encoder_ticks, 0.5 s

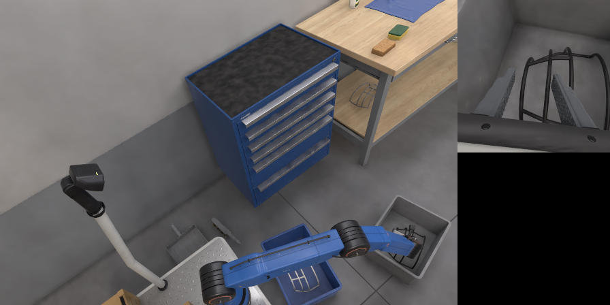R joints 22 77 63 -116 -34 -93, 1257 -331 120, 51 33 -79, 35 -92 -16, 60. Camera 336 -514 1855, 23 61 -76, 81 -55 -20
2304,2922,2766,727,1666,987,60

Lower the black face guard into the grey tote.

2310,2811,2835,666,1642,1052,86
